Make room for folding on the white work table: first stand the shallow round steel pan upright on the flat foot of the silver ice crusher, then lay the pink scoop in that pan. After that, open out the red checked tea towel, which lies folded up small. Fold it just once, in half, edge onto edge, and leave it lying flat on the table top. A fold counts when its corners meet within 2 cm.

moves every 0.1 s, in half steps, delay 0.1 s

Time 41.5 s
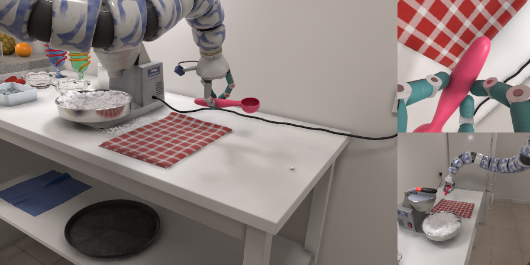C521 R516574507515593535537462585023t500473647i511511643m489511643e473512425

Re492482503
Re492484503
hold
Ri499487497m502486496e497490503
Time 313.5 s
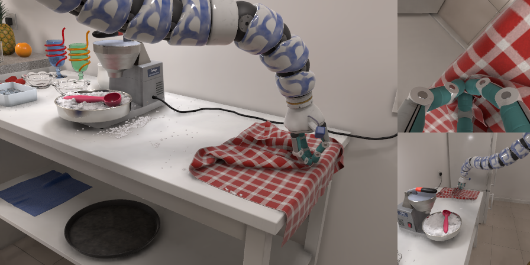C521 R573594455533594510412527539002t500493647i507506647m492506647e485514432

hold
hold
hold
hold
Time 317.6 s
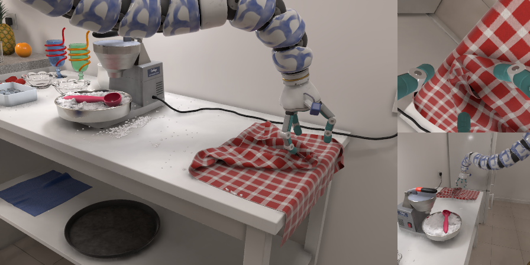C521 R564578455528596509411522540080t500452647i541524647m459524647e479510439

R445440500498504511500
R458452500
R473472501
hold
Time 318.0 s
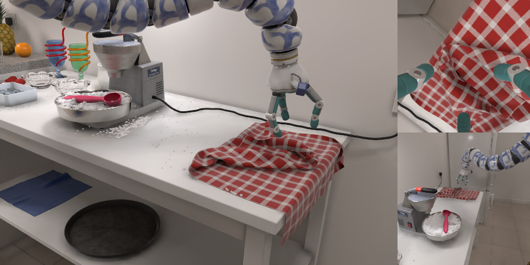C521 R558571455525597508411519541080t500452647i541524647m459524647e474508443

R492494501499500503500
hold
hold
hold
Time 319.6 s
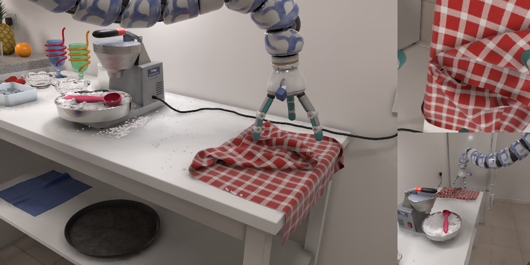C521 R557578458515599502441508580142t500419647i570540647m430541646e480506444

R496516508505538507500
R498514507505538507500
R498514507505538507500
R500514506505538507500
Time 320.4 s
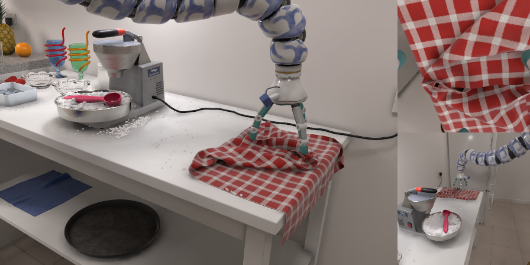C521 R557584460508600501477501597142t500419647i570540647m430541646e488504441

R498516507503536508500
R502516506503532508500
R499522509503528508500
R499526509501524508500
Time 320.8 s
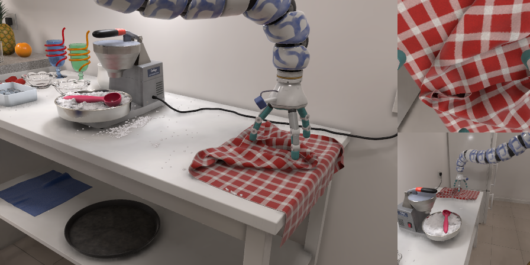C521 R557588462504600500498500600142t500419647i570540647m430541646e493502439

R496532508499520509500
R499530504498514507500
R497530503499508504500
R496530501
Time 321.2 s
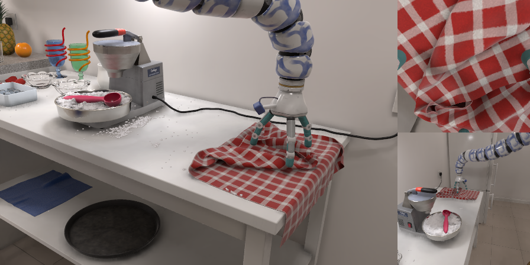C521 R557594463499600499506501600142t500419647i570540647m430541646e500499437

R496530499
R499528498
R494520500
hold
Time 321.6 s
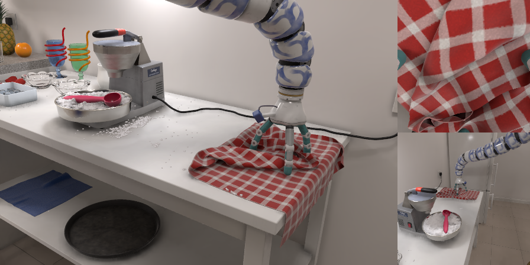C521 R557598463499600499506501600142t500419647i570541647m430541646e504498437

hold
hold
R481502511499504498500
R460502524499506498500m501499501e454530520
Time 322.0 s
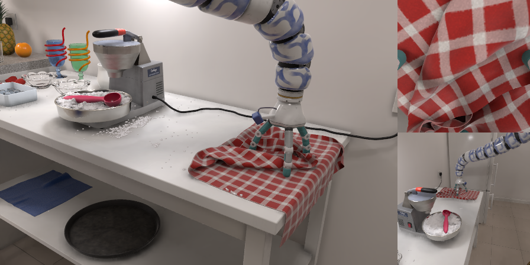C521 R557598463499600500506500600142t500419647i570541647m429541646e503498436

R437502539499508498500e432536530
R425502545497508499500e421534540
R423500546497512499500e418532545
R420502549497514499500m502500501e415532553
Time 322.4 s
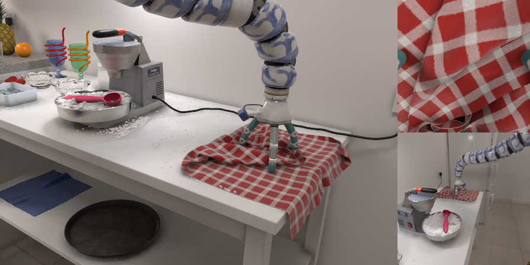C521 R547598470499600500511500599142t500419647i570540647m428540646e491504442

R425502547497518499500m503500501e420532555
R428502542498522501500e424528550
R440502534497526499500
R448502527497528499500
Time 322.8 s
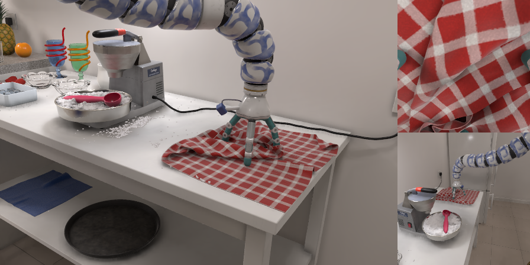C521 R535598477499600501525500597142t500419647i570540647m429541646e478509450

R455500524497528499500m503499501
R459502523498526501500i500500499
R459502523498526501500
R458502521498526501500m502499501
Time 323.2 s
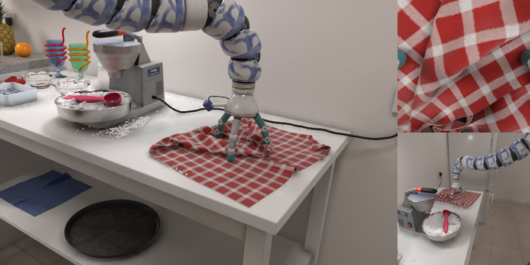C521 R529598481499600501539500592142t500419647i570540646m429542646e470511454

R458500521497528499500m502498501
R461500522497528499500
R461500522498526501500i500501501m503497502
R459500523498526501500
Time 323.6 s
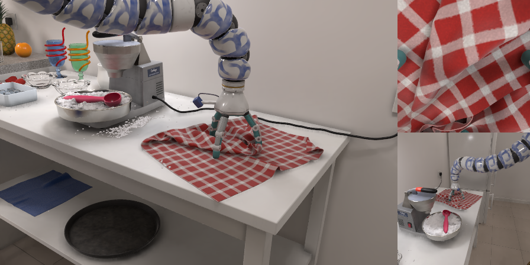C521 R523598485500600500552500585142t500419647i570541646m430541647e464513458

R462500519498524501500
R464502519498522501500
R475502513498516501500m503498501
hold
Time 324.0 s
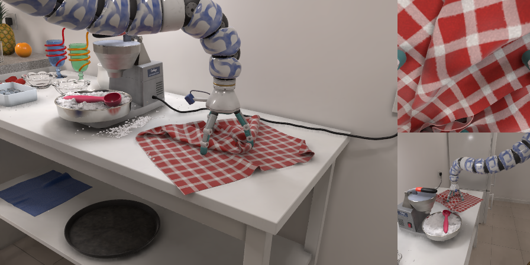C521 R518598487500600500562500579142t500419647i570541647m429541647e459513461

Ri500499500
hold
hold
hold
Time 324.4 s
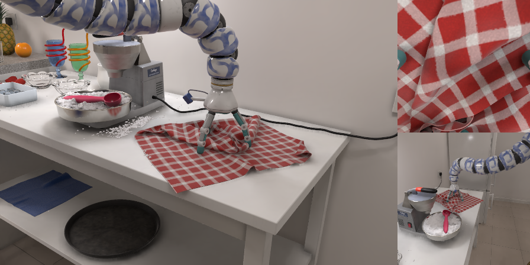C521 R518598487500600500562500578142t500419647i570541646m429541647e458514461

Rm504498501
hold
hold
Ri500499501
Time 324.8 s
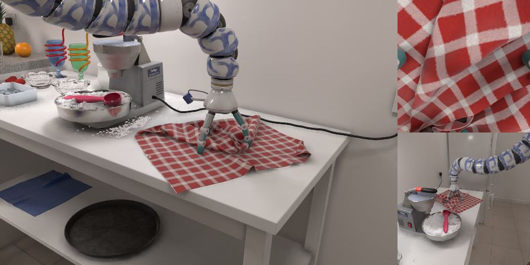C521 R518598487500600500562500578142t500419647i570541646m430540646e458514461

hold
Ri500498501
Rm502498502
hold
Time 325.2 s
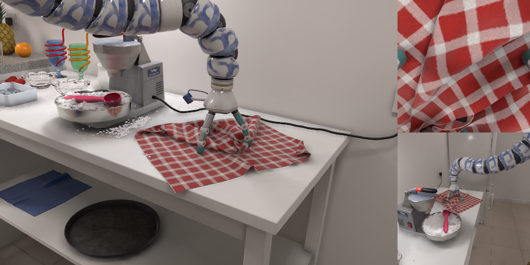C521 R518598488500600500562500578142t500419647i571541647m430540647e458514461

Ri499498501
hold
Ri498498500
hold
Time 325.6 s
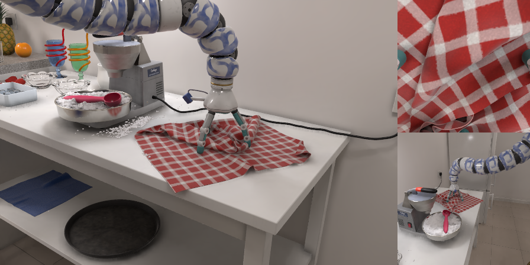C521 R518598488500600500562500578142t500419647i571541647m430540647e458514461

hold
Rm502499500
hold
Ri498498501
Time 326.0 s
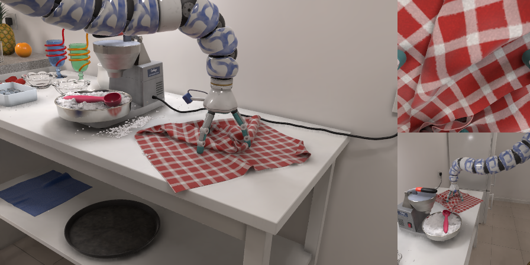C521 R518598488500600500562500578142t500419647i571541646m430540646e458514461

hold
Ri498498502m502499501
hold
hold
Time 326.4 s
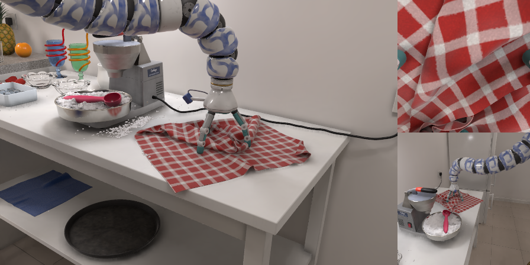C521 R518598488500600500562500578142t500419647i571541646m430540646e458514461

hold
Ri497498501m502499501
hold
hold
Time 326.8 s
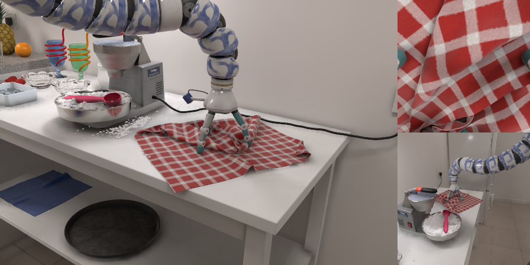C521 R518598488500600500562500578142t500419647i570541646m430540646e458514461

hold
Ri497497502
hold
hold
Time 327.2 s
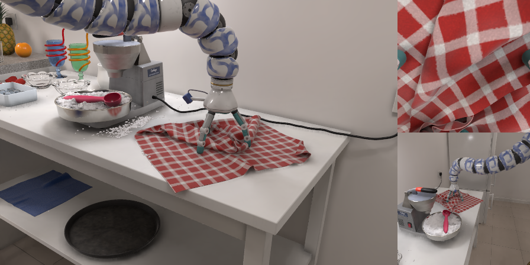C521 R518598488500600500562500578142t500419647i570541647m430540646e458514461

hold
hold
Rm502500501
hold
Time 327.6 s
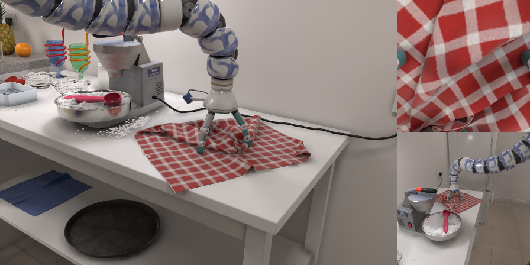C521 R518598488500600500562500578142t500419647i570541647m430540647e458514461

hold
hold
hold
hold
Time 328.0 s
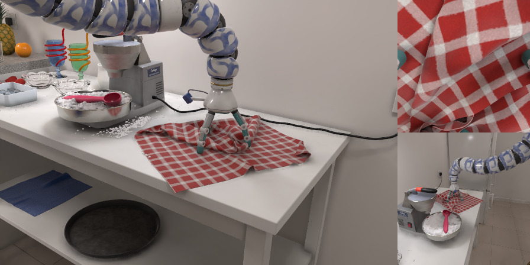C521 R518598488500600500562500578142t500419647i570541647m430540647e458514461

hold
hold
R498502501498506501500i496497501
R498502501498512501500
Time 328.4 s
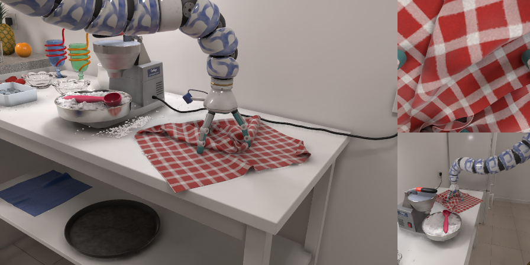C521 R518598488500600500563500578142t500419647i570540647m430541647e458514461

R498502501498516501500m501499501
R500500500498518501500
R500500500498518501500
R500502500498518501500i497501501
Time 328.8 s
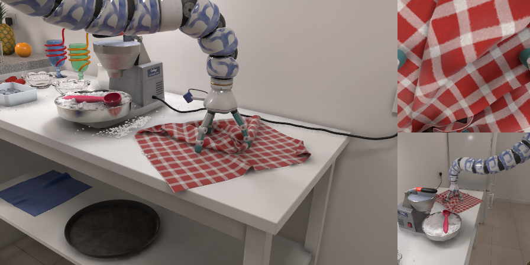C521 R518598488500600500570500572142t500419647i570538647m430542647e459513461

R498502501498520501500m501497501
R498502501498520501500i497502501
R498502501498520501500i497502501m501496501
R499502498498520501500i497503501
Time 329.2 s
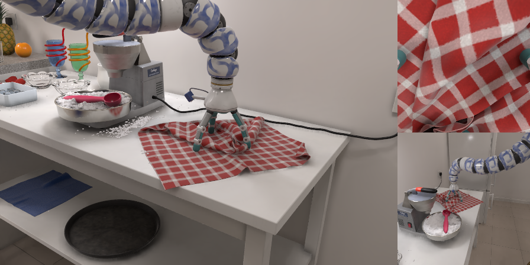C521 R518598489500600500577500564142t500419647i570539647m430541647e459513462

R499502498498520501500
R497502499498520501500m502496501
R498502501498520501500i497501501
R498502501498520501500
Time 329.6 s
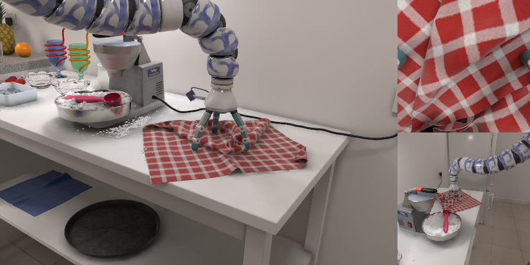C521 R518598489500600500583500556142t500419647i570541647m430540647e459514462

R498502501498520501500
R497502499498520501500m501497500
R499502498498520501500
R499502498498520501500
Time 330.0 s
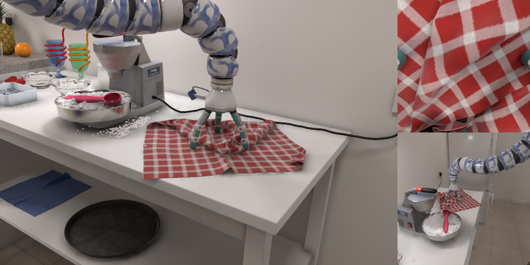C521 R518598489500600500588500547142t500419647i570541647m431539647e459514462

R501502497498520501500m500499501
R501502497498520501500
R501502496498520501500
R501502496498520501500
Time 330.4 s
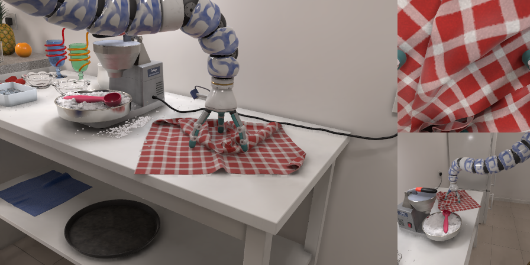C521 R519598489500600500592500538142t500419647i570541647m430540647e459514462

R502502495498520501500i497500501m500499500
R502502495498520501500
R504502494498520501500
R504502492499520503500i496499501
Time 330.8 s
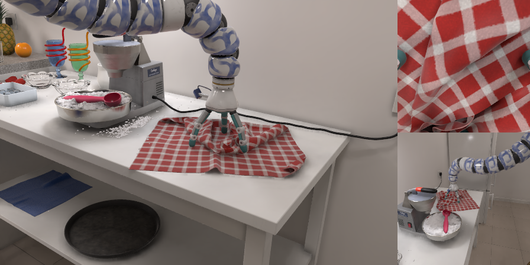C521 R519598489500600500596500528142t500419647i570541647m430540647e460514461

R504502492499520503500
R504502492498520501500
R504502492498520501500
R504502492500520500500m500500501
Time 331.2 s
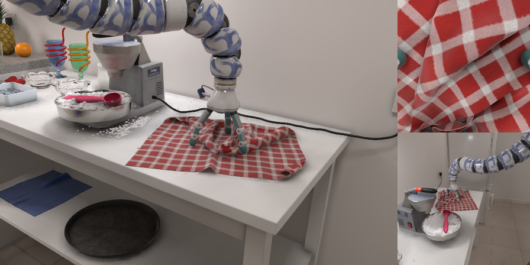C521 R520598488500600500598500518142t500419647i570540646m430540647e461514461

R504502492500520500500
R504502494498520501500i497500501
R504502494498520501500m501499500
R504502494499520503500m501498500
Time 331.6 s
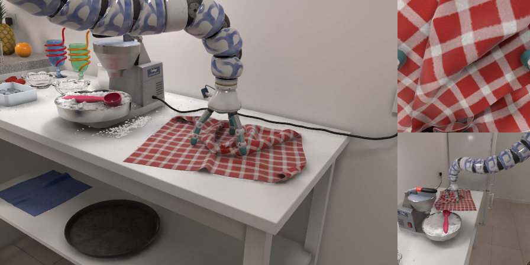C521 R521598488500600500600500507142t500419647i570540647m430541647e462514460

R504502492501520502500i498501501
R504502492501520502500
R504502494498520501500
R502500495498520501500m500498500
